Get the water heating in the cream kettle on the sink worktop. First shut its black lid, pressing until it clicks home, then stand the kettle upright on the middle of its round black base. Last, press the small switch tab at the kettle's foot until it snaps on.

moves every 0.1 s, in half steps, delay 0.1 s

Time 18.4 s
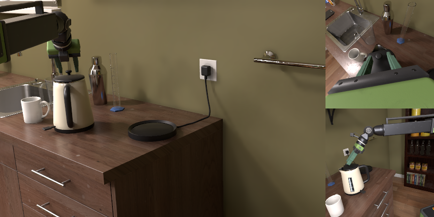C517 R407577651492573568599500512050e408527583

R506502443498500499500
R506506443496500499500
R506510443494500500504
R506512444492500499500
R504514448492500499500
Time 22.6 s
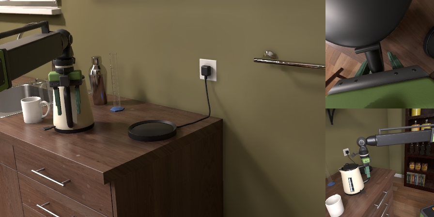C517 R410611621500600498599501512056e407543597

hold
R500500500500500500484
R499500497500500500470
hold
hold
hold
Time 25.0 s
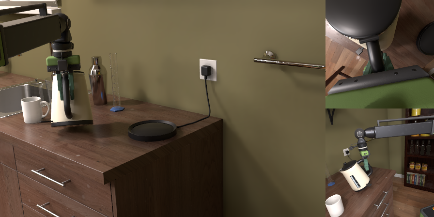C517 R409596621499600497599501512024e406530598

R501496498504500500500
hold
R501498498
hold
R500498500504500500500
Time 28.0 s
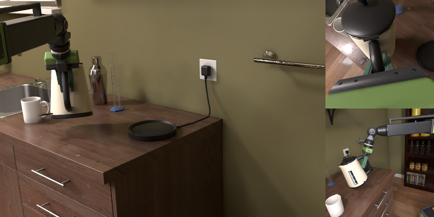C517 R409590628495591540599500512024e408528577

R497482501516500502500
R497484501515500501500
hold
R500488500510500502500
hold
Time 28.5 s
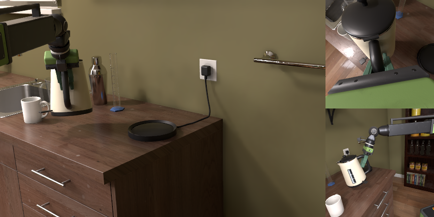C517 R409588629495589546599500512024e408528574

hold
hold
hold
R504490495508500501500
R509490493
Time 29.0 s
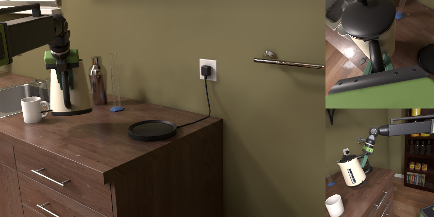C517 R408588629494588546599500512024e408529573

R516488491
R521488489510500502500
R528486487510500502500
R534486483513500500500
R541484481511502500500
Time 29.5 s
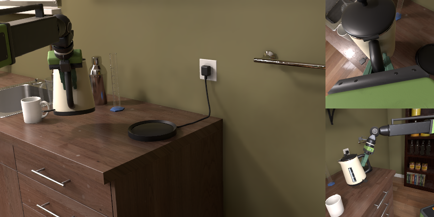C517 R412588628493587548599501512024e411529571

R546484479511502500500
R551482478512500502500
R558482475513500500500
R563480474515500501500
R566480471515502501500
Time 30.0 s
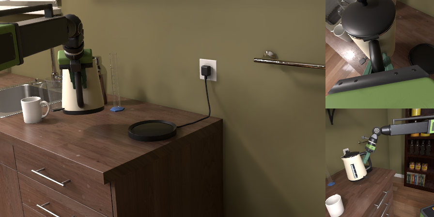C517 R422586624493585552599500512024e420529565

R569480470515502501500
R571480469515502501500
R575480470
R574480472513500500500
R576482473513500500500
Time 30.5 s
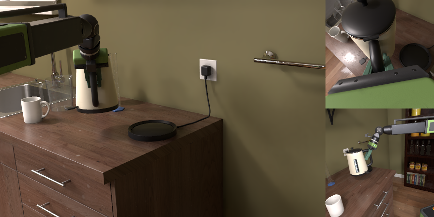C517 R435584619493583556599500512024e432529557

R576482473513500500500
R574482474513502500500
R572484473
R572484473511502500500
R572486473
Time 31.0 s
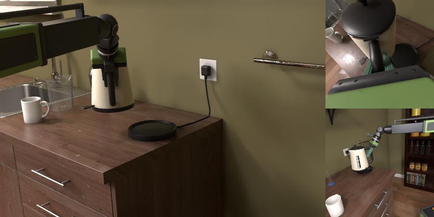C517 R452583614493580559599500512024e445529551

R574486474
R574486474
R571486475
R568488476
R566488477
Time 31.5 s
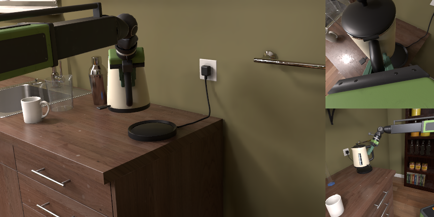C517 R467583609493580560599500512024e458529547

R561488480508500501500
R556488482
R549488482
R542488486
R536486488
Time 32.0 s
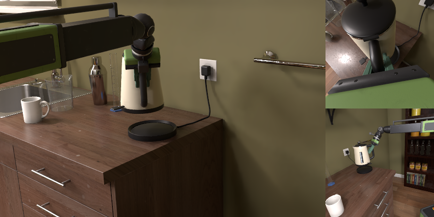C517 R479583606493580560599500512024e469529544

R531486490
R527486491
R522486491
R516486491
R510486495
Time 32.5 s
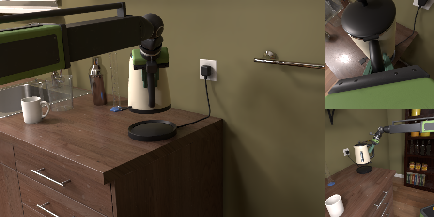C517 R485583604493580560599500512024e475529543

hold
hold
hold
R499486497508498501500
hold
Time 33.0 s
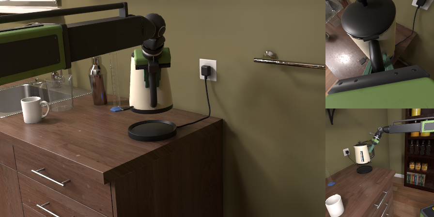C517 R486583604493580560599500512024e476529543

hold
hold
R497492497
R497504497e500514496
R499522497e500532496
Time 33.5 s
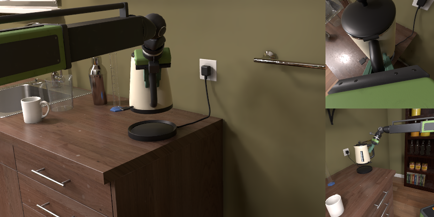C517 R486583604493580560599500512024e477529543

R499542497e501548498
R499554497e500556500
R499560497e500560500
R499554497e501560496
R499542497e502556490
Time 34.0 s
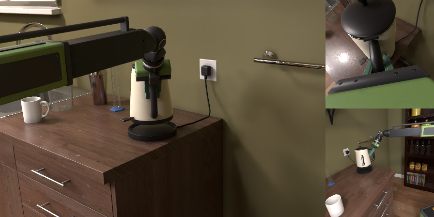C517 R486594604493581559599500512024e476538543

R499522497
hold
hold
R499488497
hold
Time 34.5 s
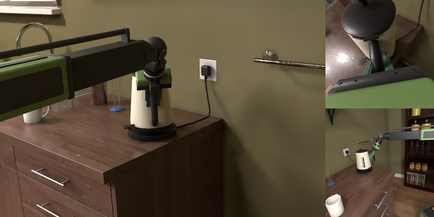C517 R486600604493580560599500512024e477546543

hold
hold
R499490497
R499500497
R499512497e500522496
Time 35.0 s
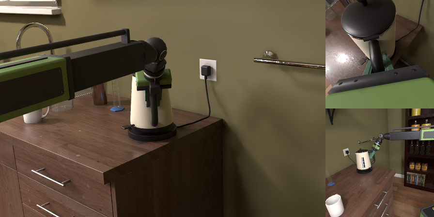C517 R486600604493580560599500512024e477546543

R499520497e500528496
R498514499
hold
R500498500
hold
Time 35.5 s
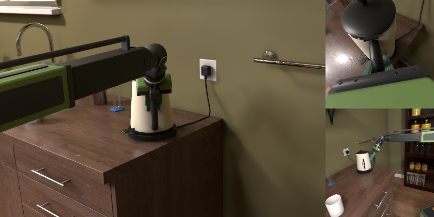C517 R486604604493579562599500512024e477551542

hold
R499504504496500500526
hold
hold
hold
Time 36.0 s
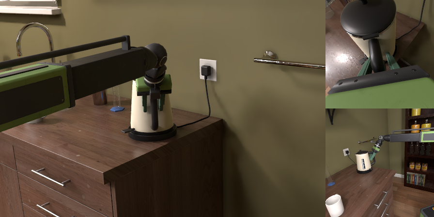C517 R486604604492580560599500512050e477551543

R501498498
hold
hold
hold
R501500496
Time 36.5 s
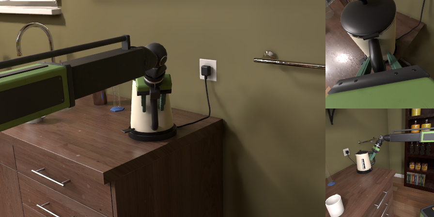C517 R486604604492580560599500512050e477551543

R502500490
R502500482
R503500475
R504500467
R504500461
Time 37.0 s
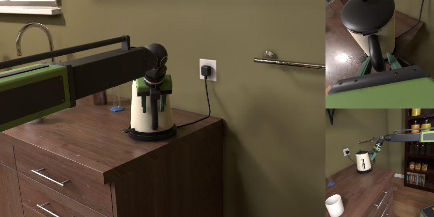C517 R486604601493580560599500512050e477551541

R505500453
R506500444
R506500436
R507500430
R507500434
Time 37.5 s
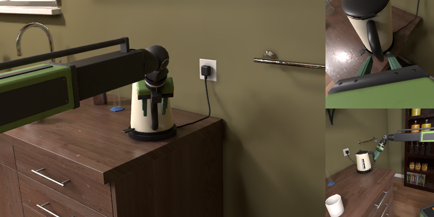C517 R487604591493579560599500512050e477551531

R504500444500502500500
R490502458498510499500
R475504469498518499500
R459506478496528499500
R449506488496534500496
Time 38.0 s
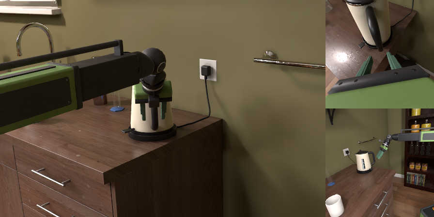C517 R486604581496580560600500506050e474551521

R446508495496536500500
R448508502496534500492
R451510512494532500500
R452510521493532502491
R457512525490532503500
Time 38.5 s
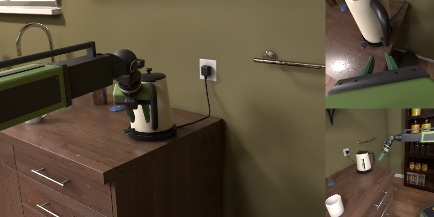C517 R476606580510582556598500482031e457551521

R461512526490534503490
R464512529490532505500
R467512532490532505490
R469512538490532505500
R470512542488532504493
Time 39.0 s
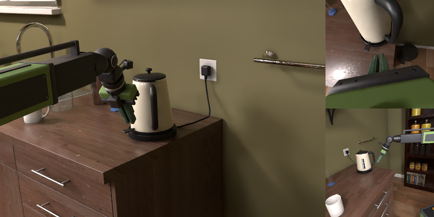C517 R468609586520586547592500460008e444551531

R474512546489532507500
R479514546489532507500
R487514546488530508500
R492514544488530508500
R497512544490530509500
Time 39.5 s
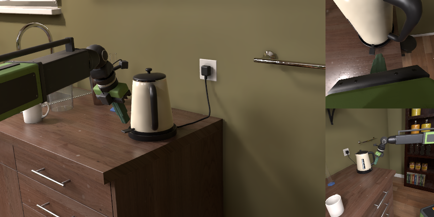C517 R463611595526590535580500440000e437551547

R501512543490530509500
R502512541490528509500
R501510539493524508500
R501508532493520506500
R502506524495516507500
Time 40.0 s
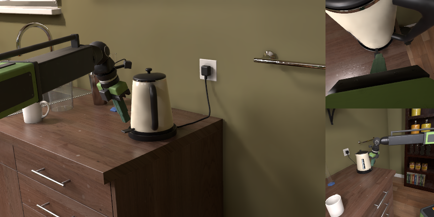C517 R463614604526594523567500426000e437551563

R503506520496512505500
R503504516497510503500
hold
hold
hold
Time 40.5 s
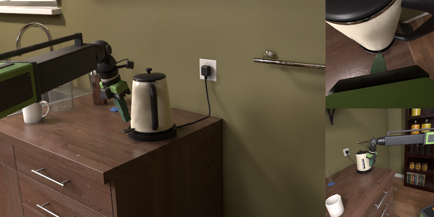C517 R463615607525595519561500421000e438551571

hold
R500504500
R500518500e503518499
R500536500e503536499
R500552500e503550499
R500556500e503556499
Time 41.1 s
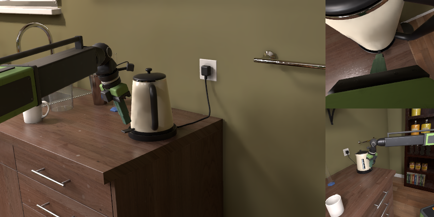C517 R463617607525595519561500421000e438553571

R500548500e501548498
hold
hold
hold
hold
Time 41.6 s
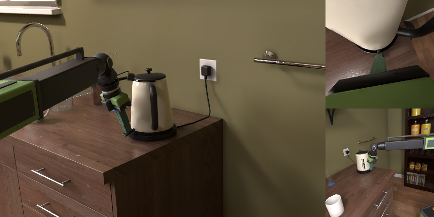C517 R463625607525595519561500421000e438561571

hold
hold
R502504501
R502508501
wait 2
R502506501499500502500
hold
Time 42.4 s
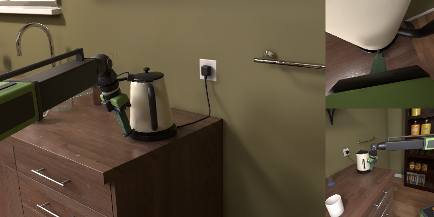C517 R463626607525595519561500421000e438562571

hold
hold
R502500501
R502496501
R502494501
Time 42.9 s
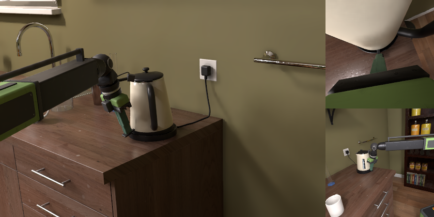C517 R463626607525595519561500421000e439562571

hold
R502500501
hold
hold
R502496501
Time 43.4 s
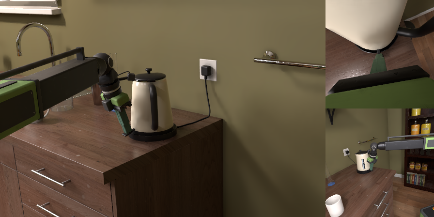C517 R463625607524595519561500421000e439561571

R502484501e498484499
R500466500e498466499
R500448500e496452499
R500444500e498444499
R500450500e500452500
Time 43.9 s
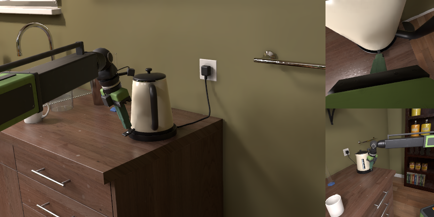C517 R463620607525595519561500421000e439557571

R500468500
hold
hold
hold
R498498495501500498500
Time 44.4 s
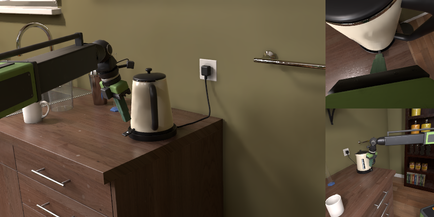C517 R463614607524595519561500421000e439551571

R491496490504498495514
R484492486507498492508
R478488479509496488509
R471484474512496485500
R467480469513494481512
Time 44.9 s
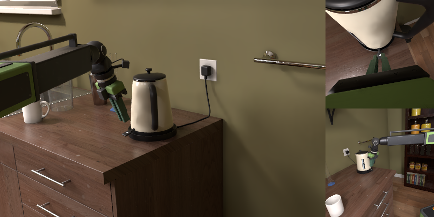C517 R461613605528593523562500422014e435551567

R466474466517494478500
R470470461519492477513
R474466461519492477500
R477462459519492477515
R478458462519492477500
